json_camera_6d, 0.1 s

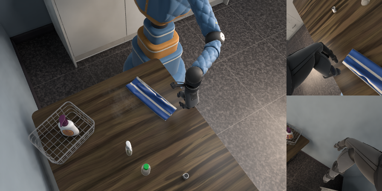R -363 -538 970, -3 50 87, -87 42 -27, 96, tips 17 -13 122, 29 106 123, 6 107 125, -18 107 121. L 189 28 1188, -27 5 96, -42 -91 -6, 10, tips 16 -19 124, 24 -53 123, 6 -38 69, -13 -41 66. Camera 1905, 2 -50 -87
{"right": {"position": [-0.363, -0.538, 0.970], "rotation": [0.497, 0.758, -0.422, -0.867, 0.420, -0.267], "gripper": 0.096, "thumb": [0.017, -0.013, 0.122], "index": [0.029, 0.106, 0.123], "middle": [0.006, 0.107, 0.125], "ring": [-0.018, 0.107, 0.121]}, "left": {"position": [0.189, 0.028, 1.188], "rotation": [-0.870, 0.418, -0.264, -0.416, -0.907, -0.064], "gripper": 0.010, "thumb": [0.016, -0.019, 0.124], "index": [0.024, -0.053, 0.123], "middle": [0.006, -0.038, 0.069], "ring": [-0.013, -0.041, 0.066]}}

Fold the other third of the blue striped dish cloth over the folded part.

{"right": {"position": [-0.363, -0.538, 0.970], "rotation": [0.498, 0.758, -0.422, -0.867, 0.420, -0.268], "gripper": 0.096, "thumb": [0.017, -0.013, 0.122], "index": [0.029, 0.106, 0.124], "middle": [0.006, 0.107, 0.125], "ring": [-0.018, 0.107, 0.121]}, "left": {"position": [0.191, 0.022, 1.183], "rotation": [-0.882, 0.395, -0.257, -0.400, -0.916, -0.032], "gripper": 0.014, "thumb": [0.016, -0.022, 0.124], "index": [0.026, -0.071, 0.125], "middle": [0.006, -0.046, 0.105], "ring": [-0.013, -0.041, 0.066]}}
